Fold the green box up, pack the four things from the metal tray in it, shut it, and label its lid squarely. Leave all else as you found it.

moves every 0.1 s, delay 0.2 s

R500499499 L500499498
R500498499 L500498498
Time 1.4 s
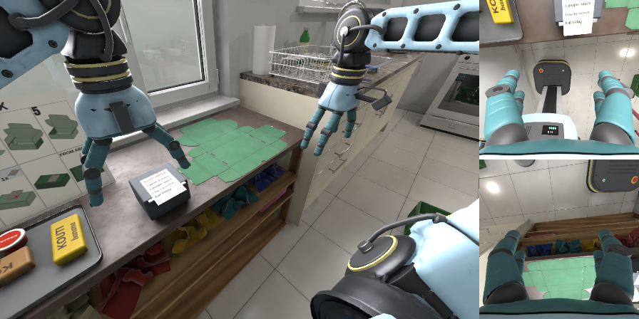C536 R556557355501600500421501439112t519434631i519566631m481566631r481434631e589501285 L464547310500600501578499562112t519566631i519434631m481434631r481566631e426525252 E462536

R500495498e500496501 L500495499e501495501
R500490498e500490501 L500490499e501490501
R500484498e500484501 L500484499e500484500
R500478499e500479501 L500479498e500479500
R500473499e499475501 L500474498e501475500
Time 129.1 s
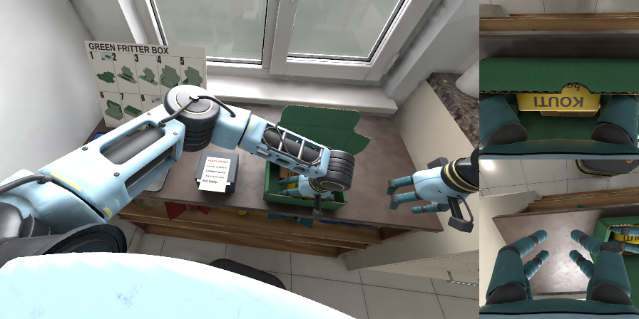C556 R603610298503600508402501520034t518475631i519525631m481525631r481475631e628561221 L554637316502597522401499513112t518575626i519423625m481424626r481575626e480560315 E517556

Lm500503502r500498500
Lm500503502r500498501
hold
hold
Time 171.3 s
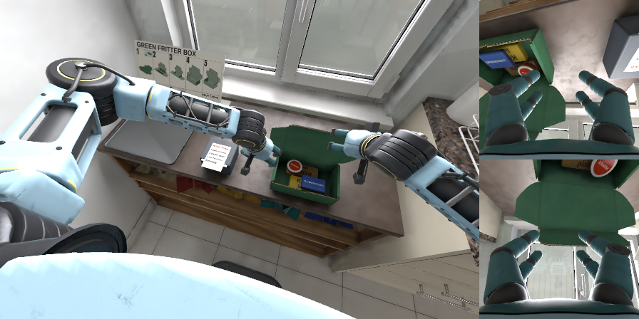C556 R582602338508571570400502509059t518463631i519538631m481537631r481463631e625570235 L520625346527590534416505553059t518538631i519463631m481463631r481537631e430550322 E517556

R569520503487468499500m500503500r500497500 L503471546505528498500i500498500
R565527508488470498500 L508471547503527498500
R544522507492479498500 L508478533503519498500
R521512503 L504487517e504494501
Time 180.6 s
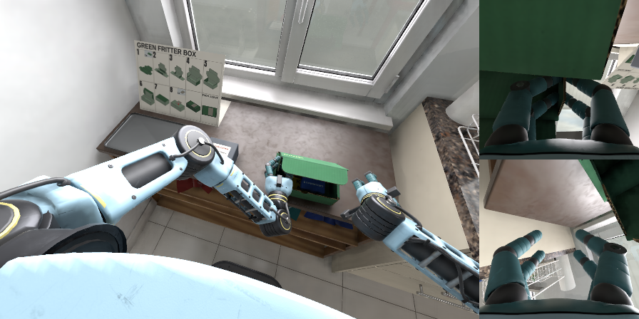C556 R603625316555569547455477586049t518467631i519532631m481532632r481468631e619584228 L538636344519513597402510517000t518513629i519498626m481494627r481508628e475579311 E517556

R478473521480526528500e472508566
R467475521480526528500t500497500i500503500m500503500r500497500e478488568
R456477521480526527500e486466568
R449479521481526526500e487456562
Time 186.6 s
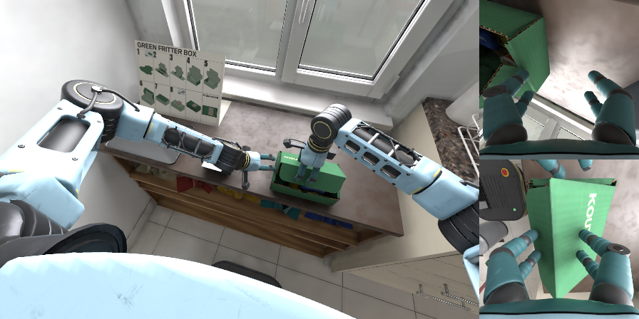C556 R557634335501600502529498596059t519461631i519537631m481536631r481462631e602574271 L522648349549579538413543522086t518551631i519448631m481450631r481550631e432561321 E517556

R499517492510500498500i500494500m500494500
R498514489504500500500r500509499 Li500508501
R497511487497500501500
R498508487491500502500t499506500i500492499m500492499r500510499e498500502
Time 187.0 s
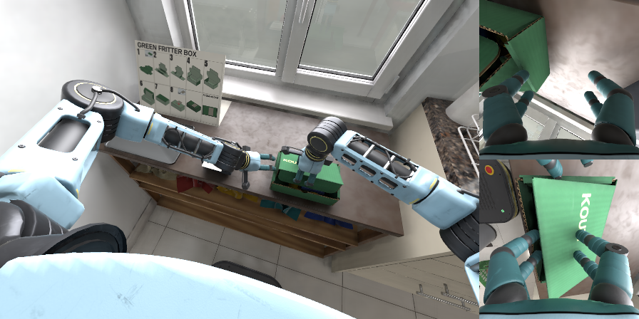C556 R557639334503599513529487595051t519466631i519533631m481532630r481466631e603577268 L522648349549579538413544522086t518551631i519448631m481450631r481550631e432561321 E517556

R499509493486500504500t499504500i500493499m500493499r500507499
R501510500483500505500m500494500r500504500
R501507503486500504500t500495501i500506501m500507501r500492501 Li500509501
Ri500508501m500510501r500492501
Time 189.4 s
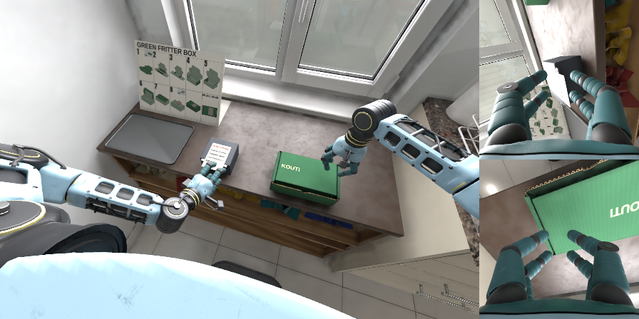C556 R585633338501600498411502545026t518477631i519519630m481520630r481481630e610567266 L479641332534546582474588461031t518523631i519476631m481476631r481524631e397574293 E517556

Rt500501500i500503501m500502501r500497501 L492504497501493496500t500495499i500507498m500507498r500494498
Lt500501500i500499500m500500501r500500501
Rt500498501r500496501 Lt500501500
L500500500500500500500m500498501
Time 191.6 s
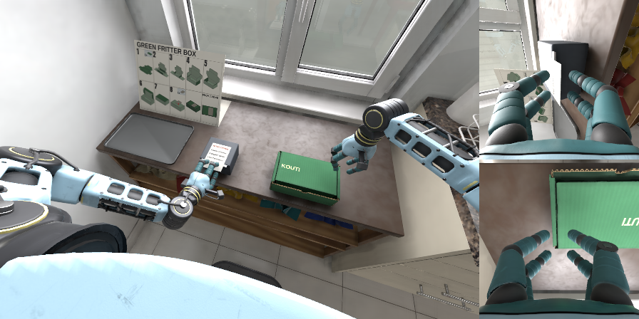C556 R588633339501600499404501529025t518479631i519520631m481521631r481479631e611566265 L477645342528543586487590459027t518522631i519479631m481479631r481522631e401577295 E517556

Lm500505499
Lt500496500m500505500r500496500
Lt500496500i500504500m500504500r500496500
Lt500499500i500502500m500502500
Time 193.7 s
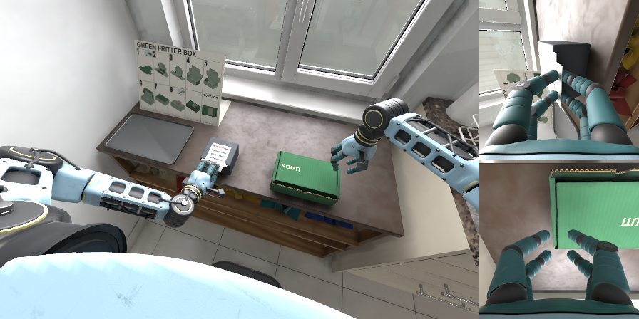C556 R588633339501600499404501529025t518479631i519520631m481521631r481479631e611566265 L477645342528543586487590459000t519507631i519493630m481492631r481506631e401577295 E517556

hold
hold
L499493497
L498485495
L497477491
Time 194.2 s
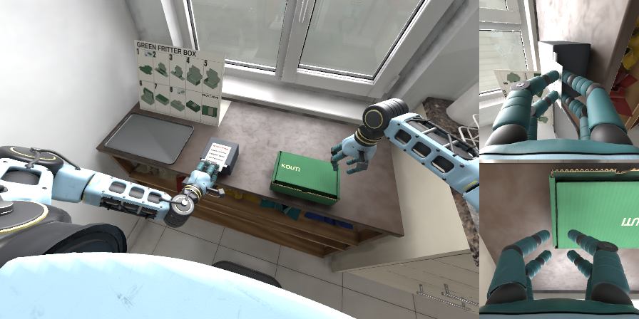C556 R588633339501600499404501529025t518479631i519520631m481521631r481479631e611566265 L477645342528543586487590459000t518507630i519493630m481493631r481506631e401577295 E517556

L496471486
L495465483
L498462482
L510463484
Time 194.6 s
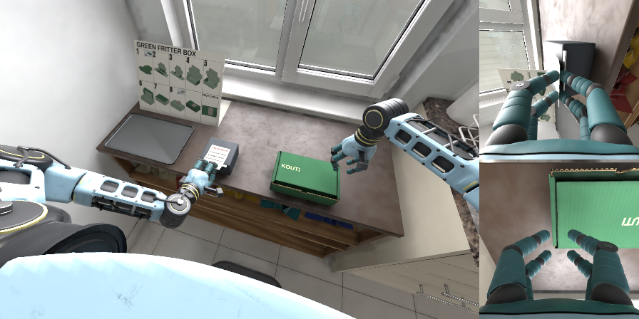C556 R588633339501600499404501529025t518479631i519520631m481521631r481479631e611566265 L476639340528543586487590459000t519506630i519493630m481493631r481506631e398574294 E517556

L525467488500499500500e511504512
L541478496e528518524
L552488503499500500500e542526530
L558495508499500500500e551529531
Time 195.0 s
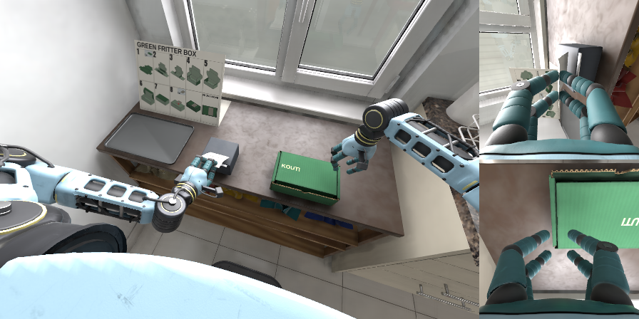C556 R588633339501600499404501529025t518479631i519520631m481521631r481479631e611566266 L481625335527543586488590458000t519506630i519493630m481493631r481506631e399572295 E517556

L560497509499500501500
L560497509
L560498508499500500500
L560498508498500500500e558516515
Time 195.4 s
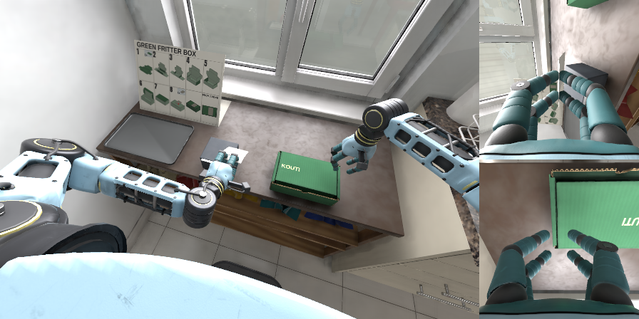C556 R588633339501600499404501529025t518479631i519520631m481521631r481479631e611566265 L497624337527544586487590458000t519506630i519493630m481493631r481506631e411580303 E517556

L560499507e559512512
L560498508e559509509
L560498508499500500500e558507504
L558499506e556505500
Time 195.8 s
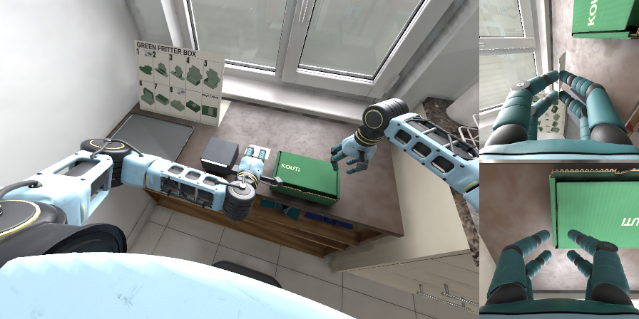C556 R588633339501600499404501529025t518479631i519520631m481521631r481479631e611566265 L521624341526546585487589456000t519506630i519493630m481493631r481506631e436588310 E517556

L557499503499500500500e555503497
L553500496e552502493
L550501490e549502490
L545503483499501499500e544502486
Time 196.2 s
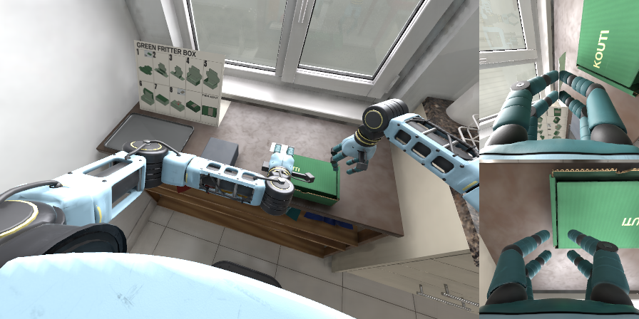C556 R588633339501600499404501529025t518479631i519520631m481521631r481479631e611566265 L541624343525547585487588455000t519506630i519493630m481493631r481506631e456589309 E517556

L541504478e541503483
L539504475e540502481
L536504475e537500480
L524503482
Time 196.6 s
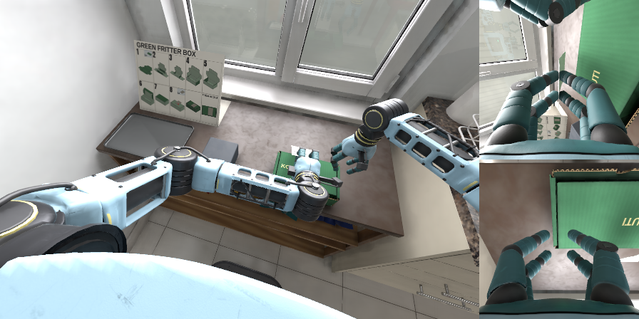C556 R588633339501600499404501529025t518479631i519520631m481521631r481479631e611566265 L557625338525547584487588454000t519506630i519493630m481493631r481506631e471590304 E517556

L511501490
L502500496
hold
hold
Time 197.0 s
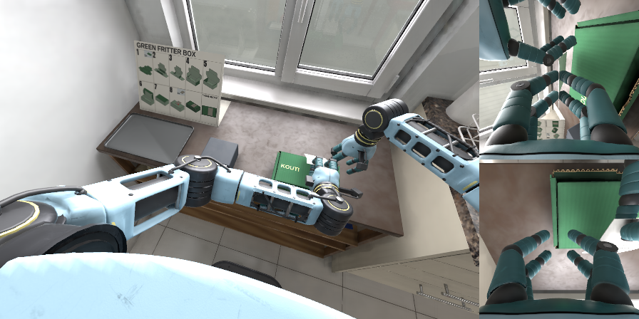C556 R588633339501600499404501529025t518479631i519520631m481521631r481479631e610566265 L565626333525547584487588454000t519506630i519493630m481493631r481506631e477590300 E517556

hold
hold
hold
L498499500
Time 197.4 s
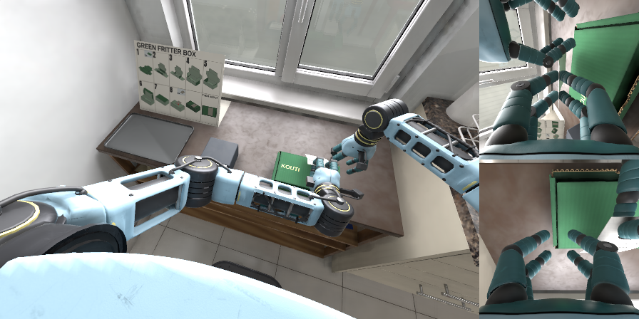C556 R588633339501600499404501529025t518479631i519520631m481521631r481479631e610566265 L565626332525548584487588454000t519506630i519493630m481493631r481506631e478590300 E517556

hold
L498499500
hold
hold
R495499502 L499509500
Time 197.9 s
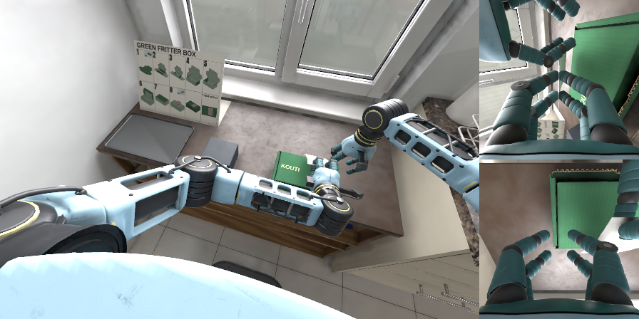C556 R588633339501600499404501529025t518479631i519520631m481521631r481479631e610566265 L565626333526548584487588454000t519506630i519493630m481493631r481506631e478590300 E517556

R491500506 L499518500
R488500508 L497523497
R488501509 L496522494
R488500509 L495520491
R488500509 L496518491
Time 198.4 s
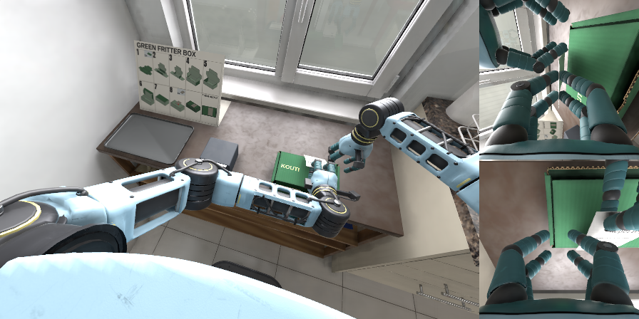C556 R586633340501600499404501529025t518479631i519520631m481521631r481479631e609567267 L565630333525547584487588454000t519506630i519493630m481493631r481506631e478592299 E517556

R488500509 L497517491
R488501509 L497516493
R481503508 L498511495
R474505506
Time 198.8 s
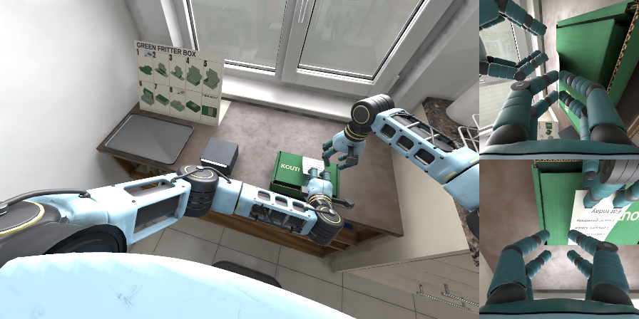C556 R582634344501600499404501529025t518479631i519520631m481521631r481479631e604567271 L564638330525547584487588455000t519506630i519493630m481493631r481506631e478595295 E517556

R469507504
R469508502
R477510500
R487513498
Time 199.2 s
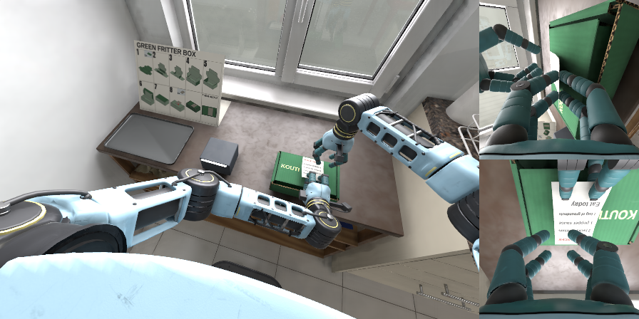C556 R574636346501600499404501529025t518479631i519520631m481521631r481479631e599569275 L564640329525547584487588454000t519506630i519493630m481493631r481506631e478595295 E517556

R495515497
R499516498
R499514499
R498511499
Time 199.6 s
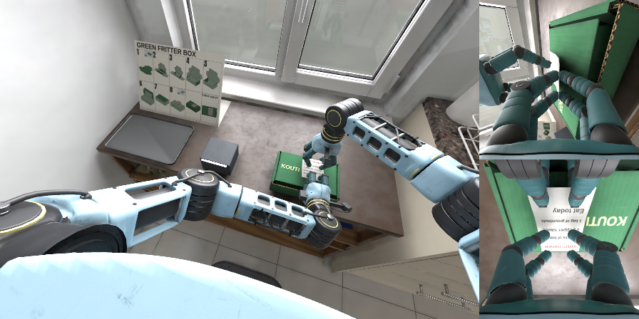C556 R569641346501600499404502529025t518479631i519520631m481521631r481479631e597571275 L564640329526548584487588454000t519506630i519493630m481493631r481506631e478595295 E517556

R499509499
R499510499
Ri500502501
Li500504498m500507497r500490495
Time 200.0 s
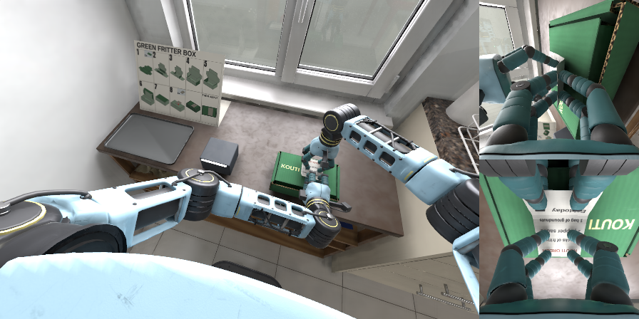C556 R569644346501600499404501529024t519479631i519520631m481521631r481479631e596572276 L564641329525548584487588454000t519507630i519493630m481494631r481507631e478595295 E517556

hold
Ri500503501
Rt500501501
hold
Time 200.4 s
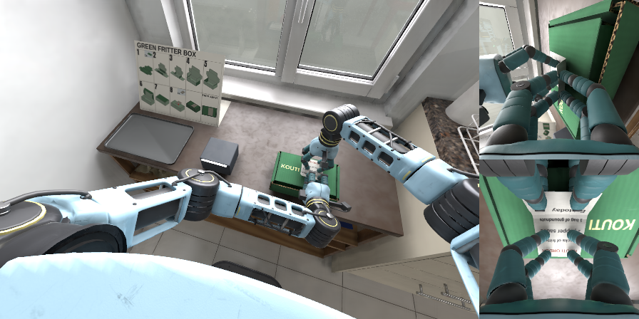C556 R569644347501600499404501529024t519479631i519519630m481521631r481479631e595572276 L564641330525548584487588454000t519508631i519493630m481494631r481508631e478595295 E517556

L499500500
Ri500504501
Ri500504502
hold
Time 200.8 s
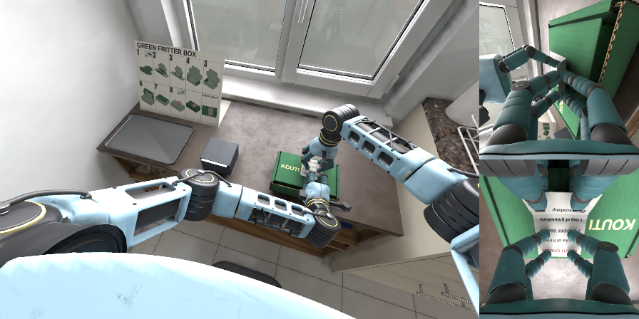C556 R569644347501600499404502529024t519479631i519520631m481521631r481479631e595572276 L564641330526548584487588454000t519507630i519493630m481494631r481507631e478595295 E517556

Rm500500501 L499500500
hold
hold
R500507499i500504501
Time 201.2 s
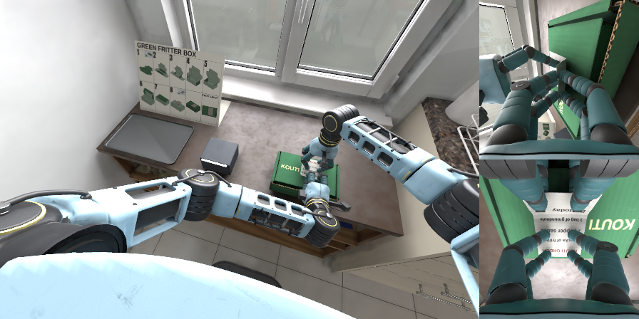C556 R569644347501600499404501529025t519479631i519520631m481521631r481479631e596572276 L564641330526548584487588454000t519507630i519493630m481494631r481507631e478595295 E517556

hold
Lt500498500i500502500m500503499r500495498
Lt499500500i500499500m500499500r500500501
Lt500502500i500498500m500498500r500502500
Rm500501501 Lt500504500i500496500m500496500r500504500
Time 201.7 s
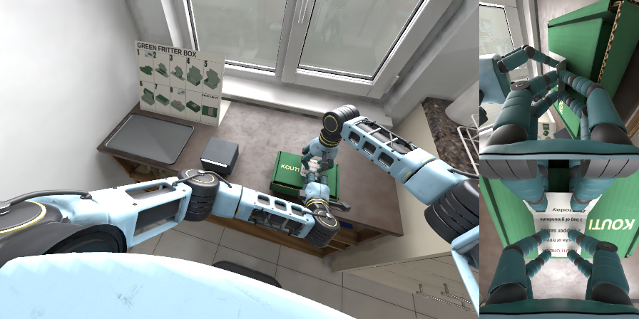C556 R569644347501600500404501529025t519479631i519520631m481521631r481479631e596572276 L564641330526548584487588454000t519507631i519492630m481494631r481508631e478595295 E517556

Lt500504500i500496500m500496500r500505500
Li500498500
Rt500500499i500503500r500499501 Lt500502500i500499500r500502500
Lt500502499r500501499
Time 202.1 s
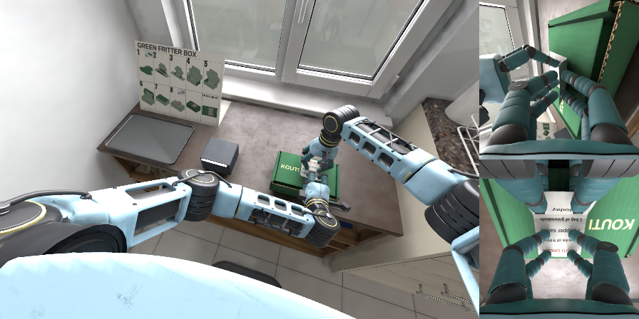C556 R569644347501600500404501529026t519479632i519522632m481521631r481479631e596573276 L564641330526547584487588454005t519511631i519490630m481490631r481511632e478595295 E517556

Lr500501499
Ri500501500
Ri500499500 Lt500507500i500493500m500492500r500508499
Lt500509500i500492500r500509499
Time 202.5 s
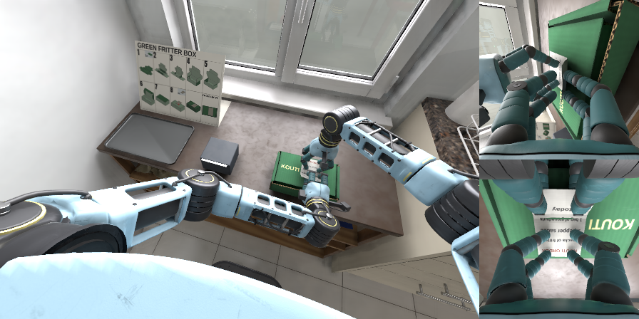C556 R569644347501600501404501529028t519479631i519524632m481520631r481479631e596573276 L564641330526547584487588454009t519514630i519489630m481489631r481514631e478595295 E517556

Ri500498499 Lt500509501i500493501r500509500
Lt500507501i500496501m500496500r500506500
Ri500498499 Lt500506501r500503500
Ri500499500 Lt500504501i500501500m500502500
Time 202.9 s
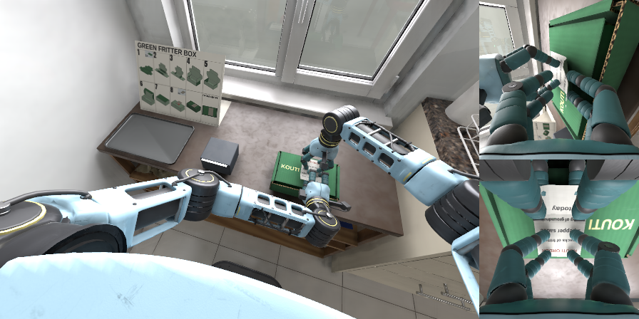C556 R570644347501600501404501529027t519479631i519523631m481520631r481479631e596573276 L564641330526547584487588454021t519519630i519482631m481482631r481522631e478595296 E517556

Rm500502501 Lt500498500i500507498m500508498r500494499
Rr500500501 Lt500496499i500509497m500510497r500491498
Lt500496499
Li500504499m500504499r500495499
